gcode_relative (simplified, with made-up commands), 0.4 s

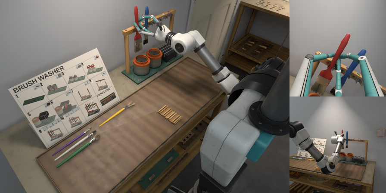R 735 -331 320, 100 6 1, 6 -100 -2, 12, tips 0 -17 199, 7 8 197, -7 8 197. Base. Camera -30 386 851, 49 -50 -72, -70 -71 2

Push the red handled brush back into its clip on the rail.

G91 G1 X-4.0 Y-0.8 Z0.1 A0.1 B-1.4 C0.0 S0.0
